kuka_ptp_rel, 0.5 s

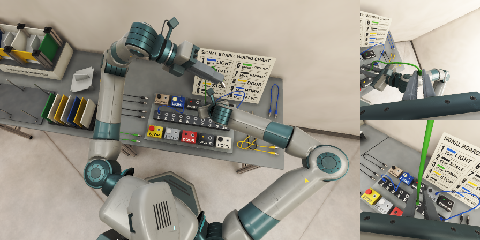R joints 116 24 -104 120 -102 54 -121, 571 53 260, 40 41 -82, 72 -70 0, 18. L joints 100 28 -35 109 -80 85 -80, 509 16 606, 30 -81 -51, 0 -53 85, 13. Torso joints 713. Base. Camera 150 -53 1157, 30 17 -94, 49 -87 0

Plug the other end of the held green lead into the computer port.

R: PTP_REL {A1 -0.34, A2 -0.88, A3 0.14, A4 0.84, A5 -1.33, A6 0.46, A7 2.13}
L: GRIP(0.4)
